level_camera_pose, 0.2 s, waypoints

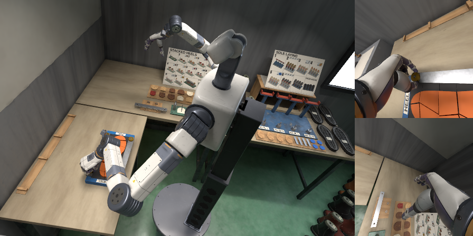R -38 634 1244, 0 100 0, -90 0 44, 96, tips 15 -12 123, 21 106 124, 4 106 125, -13 107 122, -28 104 102. L -282 1014 625, 0 100 0, 93 0 36, 10, tips 7 -29 124, 23 -64 125, 6 -44 69, -10 -41 62, -21 -40 56. Camera 1066, 11 68 73, 99 -16 0
R491658561500600500410500544096t500500500i500500500m500500500r500500500l500500500 L429753406500600500593500536010t500500500i500500500m500500500r500500500l500500500

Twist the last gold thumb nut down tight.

R490658561 L429754406500600500593500536000t499485498i502514497r500500499l499500500
